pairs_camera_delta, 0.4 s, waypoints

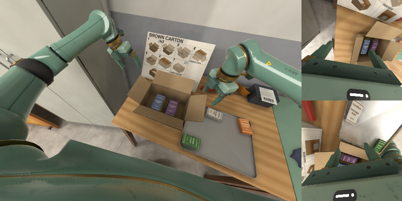R 280 -21 494, 0 56 83, 22 81 -54, 72. L -110 -187 565, 37 52 77, 85 14 -50, 110. Base. Camera 582, 0 -56 -83

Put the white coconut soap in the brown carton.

R: position x=+75 y=+29 z=+20 rotation rx=+0.1 ry=+15.5 rz=+22.9 | L: position x=+0 y=+0 z=+0 | base forward=+0 left=+0 turn_left=+0.0
